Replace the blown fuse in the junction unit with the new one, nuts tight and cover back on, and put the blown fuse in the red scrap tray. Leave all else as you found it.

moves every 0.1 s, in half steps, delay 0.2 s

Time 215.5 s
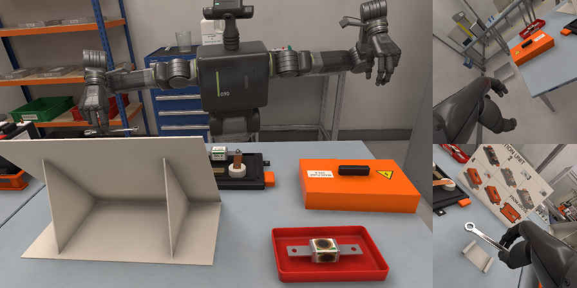C528 R408585449500600495508495400009t514536624i523560625m506559625r490543556l478542550e376573539 L627568478500600500495500600058t515490624i524417625m507417625r490459566l479461559e650570557

R472500555502510500500 B510495523
R471500557502510500500e510546537 B510495524
R472500558502510500500e511546535 B510496525
R474498560500510500500e512544537 B510495525
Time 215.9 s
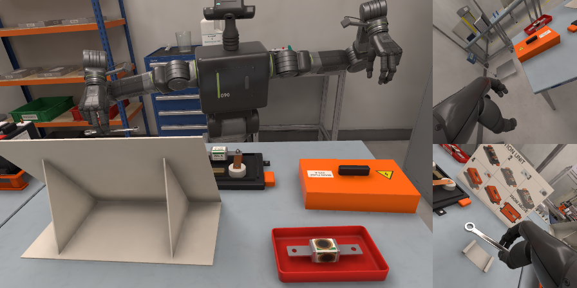C528 R408585449501600496508496400009t514536624i523560625m506559625r490543556l478542550e377580535 L630568481500600500488500599058t515490624i524417625m507417625r490459566l479461559e648570562

R474498557500510500500e513538535 B510495524
R473498557502510500500e513536534 B510495524
R472498554502510500500e512532530 B510496523
R475500552502510500500e512530528 B509496522
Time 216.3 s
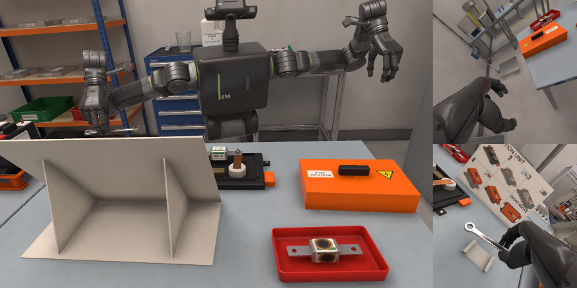C528 R408585449501600495508495400009t514536624i523559625m506559625r490543556l478542550e379589528 L634568486500600500481500598058t515490624i524417625m507417625r490459566l479461559e646570567

R479498545500508500500e513528522 B508497520
R480498541500506500500 B507497518
R482498537502506500500 B507497516
R486500533502506500500 B506497514
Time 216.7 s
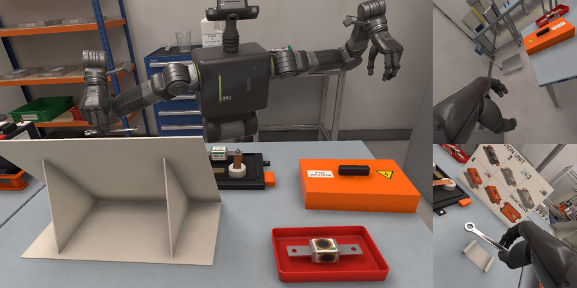C528 R408585449501600495508495400009t514536624i523559625m506559625r490543556l478542550e382596522 L637568490500600500475500597058t515490624i524417625m507417625r490459566l479461559e644570571

R488500525 B505498512
R490500517500504500500 B503498508
R493498513 B502499506
hold
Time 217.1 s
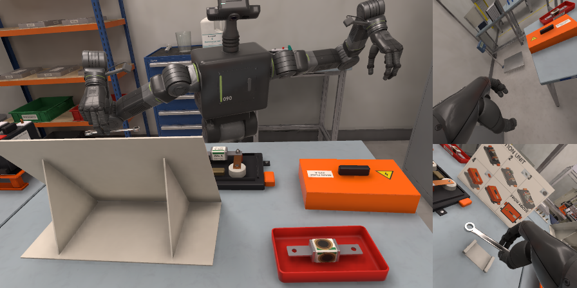C528 R408585449501600495509495401009t514536624i523559625m506559625r490543556l478542550e384599518 L638568492500600500471500596058t515490624i524417625m507417625r490459566l479461559e642570574

hold
hold
hold
R536500498500510500500e491478509
R575502498502522502500e479448510
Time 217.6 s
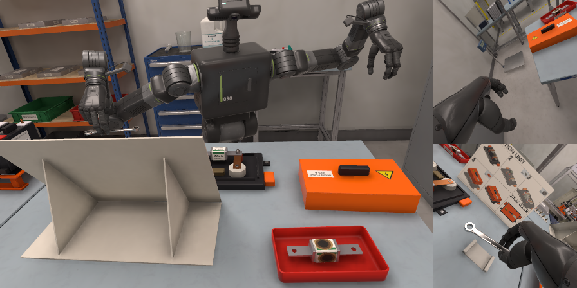C528 R408585450501600495509495400009t514536624i523559625m506559625r490543556l478542550e385600518 L638568493500600500471500596058t515490624i524417625m507417625r490459566l479461559e641569575

R591502498502526502500e474434499
R561500497
R525500495500506500500
R502500496
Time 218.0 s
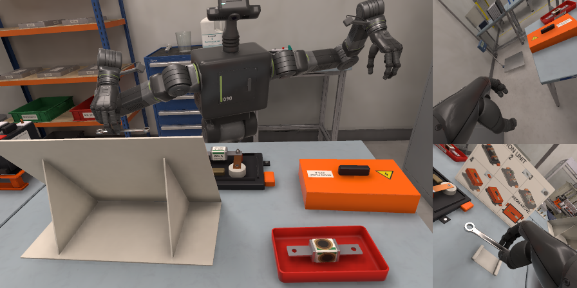C528 R419586450499600496497496400009t514536624i523559625m506559625r490543556l478542550e382592518 L638568493500600500471500596058t515490624i524417625m507417625r490459566l479461559e641569575

hold
hold
hold
hold
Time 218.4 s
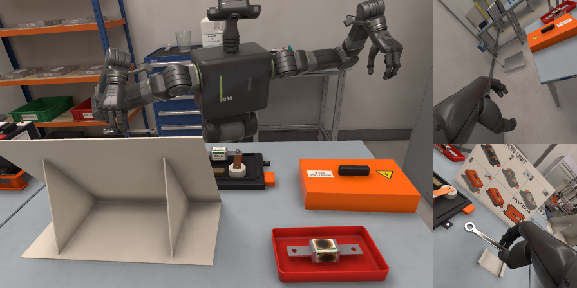C528 R422586449499600496495496400009t514536624i523559625m506559625r490543556l478542550e381589517 L638568493500600500471500596058t515490624i524417625m507417625r490459566l479461559e641569575

hold
R500498496
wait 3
R502500466502502498500e491468493
R507500434504502498500
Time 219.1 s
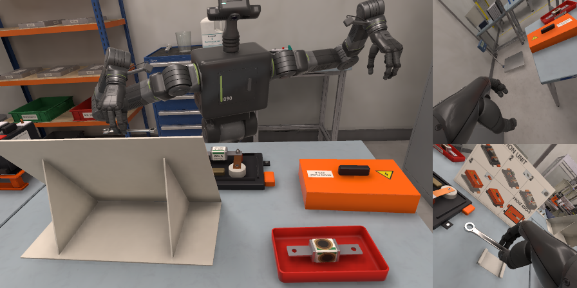C528 R422586449499600496495496400009t514536624i523559625m506559625r490543556l478542550e381589517 L638568493500600500471500596058t515490624i524417625m507417625r490459566l479461559e641569575

R522500406506502499500
R543500400506504499500
R570502415504516498500
R593502442500530500500
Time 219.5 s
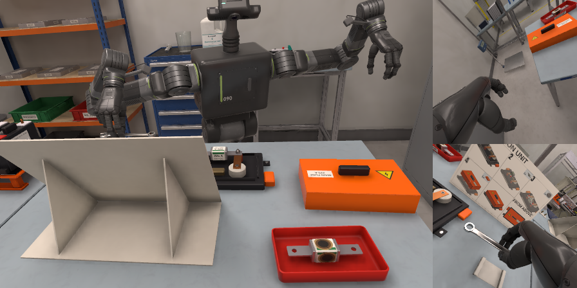C528 R423586439500600499494499400009t514536624i523559625m506559625r490543556l478542550e379581511 L638568493500600500471500596058t515490624i524417625m507417625r490459566l479461559e641569575

R612502472498536500500
R619504495498534500500
R617506513500532500500e563424364 Le502500500
R616506523500534502500e581418364
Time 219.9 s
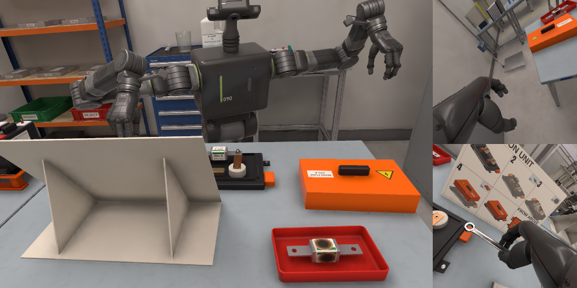C528 R439587427500600501478501402009t514536624i523559625m506559625r490543556l478542550e380566488 L638568493500600500471500596058t515490624i524417625m507417625r490459566l479461559e641569575

R613506532500534504500e603406370
R610508542499534506500e629394383
R609506550499532506500e647374409
R604508558501532506500e660370437
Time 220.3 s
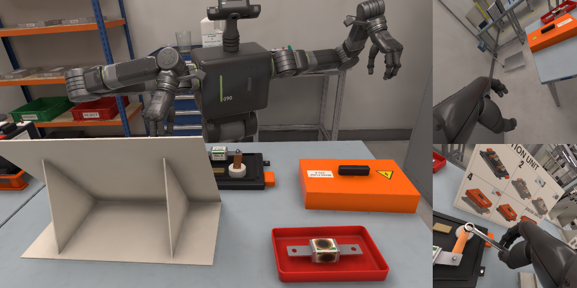C528 R459588430500600500460500409009t514536624i523559625m506559625r490543556l478542550e395551461 L638568493500600500471500596058t515490624i524417625m507417625r490459566l479461559e642570575

R602508561501534506500e673366466
R596508559501532506500e674382493 Le497496506
R577512547500526504500e644410510
R555518534502518500500e605444515
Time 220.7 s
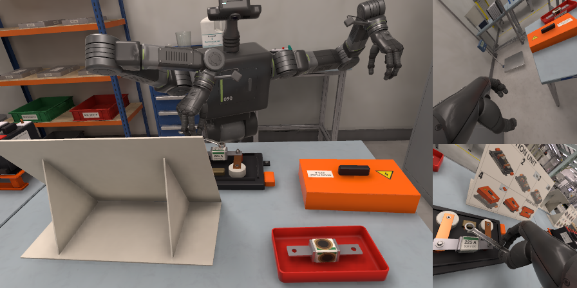C528 R483590441494600501439497421009t514536624i523559625m506559625r490543556l478542550e426526447 L639568493500600500471500596058t515490624i524417625m507417625r490459566l479461559e642570575

R526514519502510498500e553474510
hold
hold
hold
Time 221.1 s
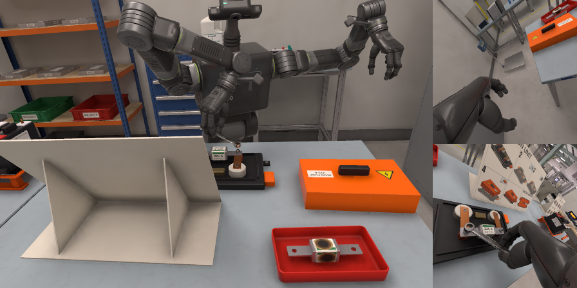C528 R495593448492600501428495430009t514536624i523559625m506559625r490543556l478542550e449513449 L639569493500600500471500596058t515490624i524417625m507417625r490459566l479461559e641569575

hold
R500498500
hold
hold
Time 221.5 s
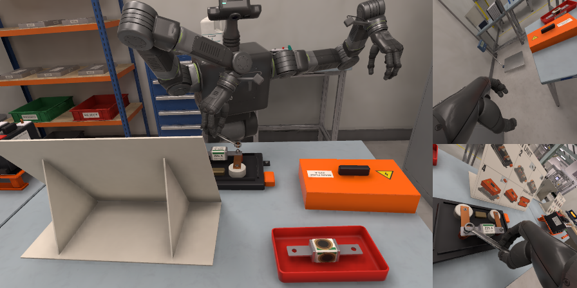C528 R495593448492600502428496431009t514536624i523559625m506559625r490543556l478542550e449513449 L639568493500600500471500596058t515490624i524417625m507417625r490459566l479461559e641569575

R498498502
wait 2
R498498500
hold
R498502498502500504500
R499508494505502509500
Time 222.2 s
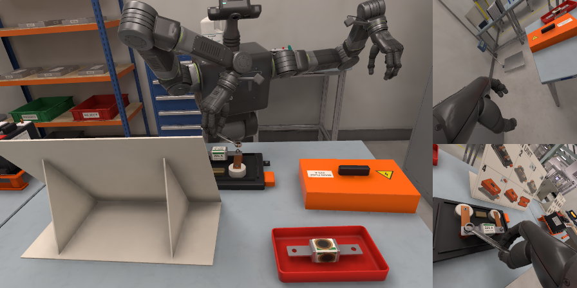C528 R495593449492600502428496430009t514536624i523559625m506559625r490543556l478542550e449513449 L639568493500600500471500596058t515490624i524417625m507417625r490459566l479461559e641569575

R499512492509502513500
R501510492511502511500e522500498
R503506494509500509500e519490506
R501502494508500505500e515486512
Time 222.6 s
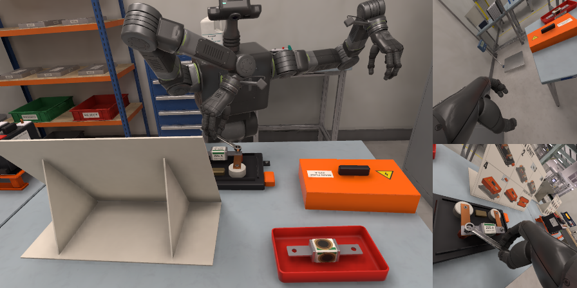C528 R495595448486599506428494431009t514536624i523559625m506559625r490543556l478542550e451514447 L639568493500600500471500596058t515490624i524417625m507417625r490459566l479461559e641569575

R500498496504500504500
R502498500504500502500
R502500504
R498502504
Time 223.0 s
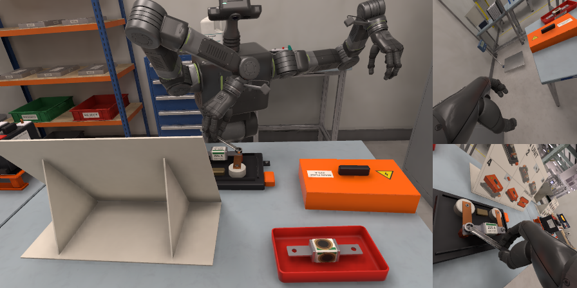C528 R495595447482598510428494431009t514536624i523559625m506560625r490543556l478542550e454512449 L639568493500600500471500596058t515490624i524417625m507417625r490459566l479461559e641569575

R494504503
R492504503498500498500
R491506505494500495500
R491510505491500491500
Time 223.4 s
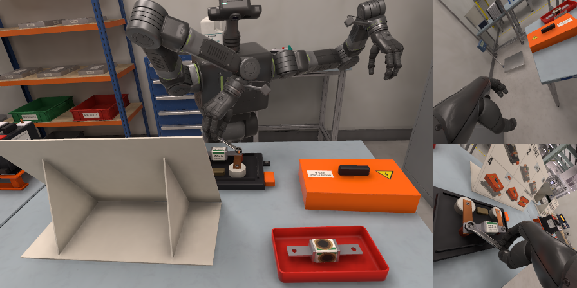C528 R495596448482598511428495431009t514536624i523559625m506560625r490543556l478542550e455512449 L639568492500600500471500596058t515490624i524417625m507417625r490459566l479461559e641569575

R493514505489500491500
R496512504491500493500
R498508502492500495500
R496506498496500496500
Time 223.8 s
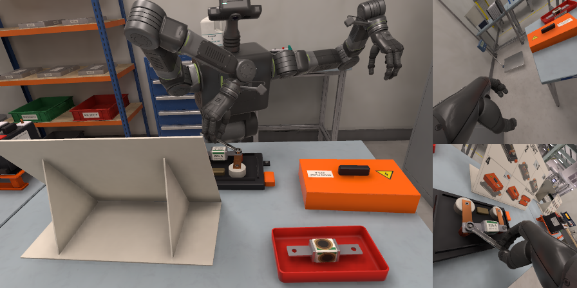C528 R494599448487599505428494431009t514536624i523559625m506560625r490543556l478542550e454512449 L639568492500600500471500596058t515490624i524417625m507417625r490459566l479461559e641569575

R496506500496500496500
R498506504494500495500
R499504506494500495500
R498502502494500495500
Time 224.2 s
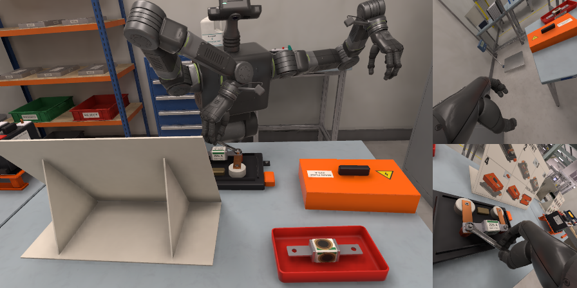C528 R494600448490599502428494431009t514536624i523559625m506560625r490543556l478542550e453513448 L639568493500600500471500596058t515490624i524417625m507417625r490459566l479461559e641569575

R496502500496500496500
hold
R498500500
Ri500492498m500490495
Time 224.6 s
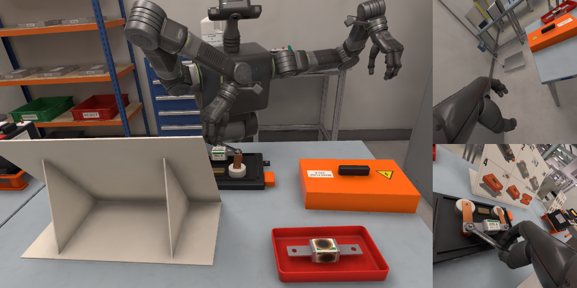C528 R494601448493600499428494431009t514536624i523559625m506560625r490543556l478542550e454513448 L639568493500600500471500596058t515490624i524417625m507417625r490459566l479461559e641569575

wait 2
R504498504498506500500t501516494i499493497
R509498507496512502500t501515495m499491496e534492506
R519500514495524506500i499494498e556492506
R526500519497534506500e568496505
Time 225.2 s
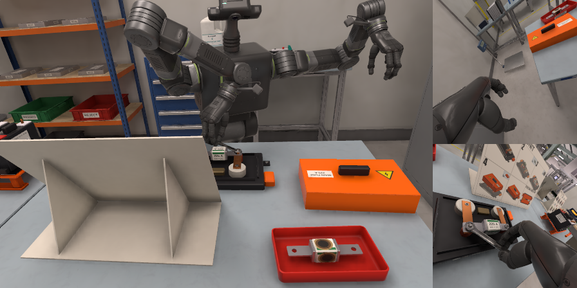C528 R494601449493600498427494432009t514536624i524559625m507559625r490543556l478542550e454513448 L639568493500600500471500596058t515490624i524417625m507417625r490459566l479461559e641569575

R532500520498540504500t501516494i498493498e566502503
R533498516498542502500e556504502
R531500511500540502500e548508501
R531500509500542502500
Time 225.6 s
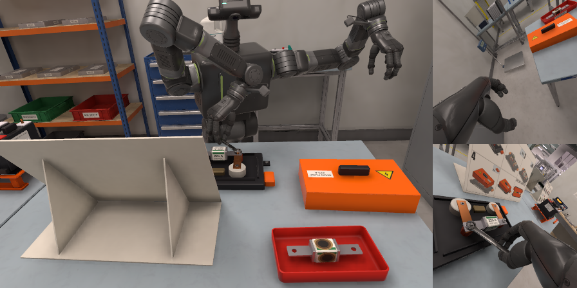C528 R499601452489599498415489449009t515536624i524560625m506560625r490543556l478542550e466512449 L639568493500600500471500596058t515490624i524417625m507417625r490459566l479461559e641569575

R533500508500540502500
R534500506500540502500
R534500502500540500500
R534500500500540500500
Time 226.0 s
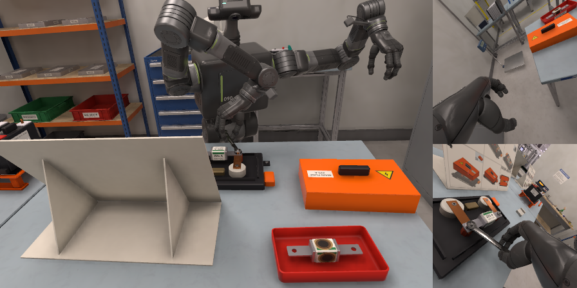C528 R505601454487599500404488474009t515536624i523560625m506560625r490543556l478542550e474513449 L639568493500600500471500596058t515490624i524417625m507417625r490459566l479461559e641569575

R534498498500540500500t501515495i499491497m500490495
R535500494500540500500
R535500492502542500500
R536500488502542502500e523516496
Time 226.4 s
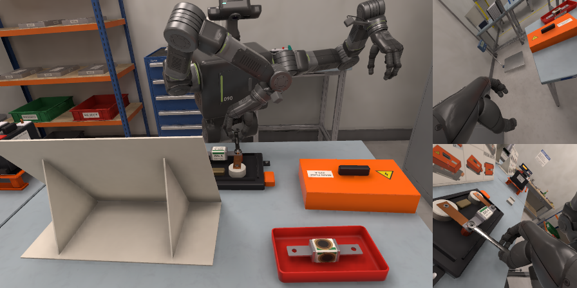C528 R512601455487599504401487501009t515536623i524561625m506560625r490543556l478542550e480516449 L639568493500600500471500596058t515490624i524417625m507417625r490459566l479461559e641569575

R534500486500540502500
R532500483500540500500t501513495m499488494e513526487
R532500479500540500500e503540474
R531500477500542500500
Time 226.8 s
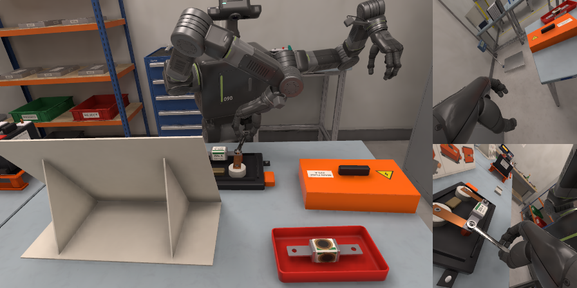C528 R519601453486599508405485528009t515537623i524561626m507561626r490543556l478542550e485520448 L639568493500600500471500596058t515490624i524417625m507417625r490459566l479461559e641569575

R529500475500540500500
R527500473500542500500i498488496m498487494
R526500469500540500500
R526500467500542500500t501513495m499486493e498532482
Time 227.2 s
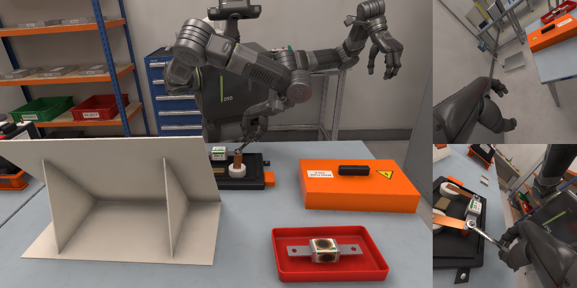C528 R525601450488599512417484553009t515538623i524562626m507562626r490543556l478542550e486526444 L638568493500600500471500596058t515490624i524417625m507417625r490459566l479461559e641569575

R524500464500542498500e492534479
R520502462500542498500i498487495e488534479
R518500462500540500500e486534480
R514500459500540500500e484536478
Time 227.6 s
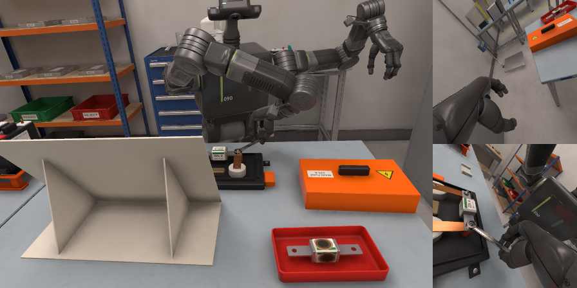C528 R529601445491598515435482574009t515538623i524562626m506562626r490543556l478542550e485532441 L639568493500600500471500596058t515490624i524417625m507417625r490459566l479461559e641569575

R513502457502542500500e484536480
R511502455502542498500e483524486
R507500452500542498500t501511496m499484492e483520486
R503502452500542500500e477520487
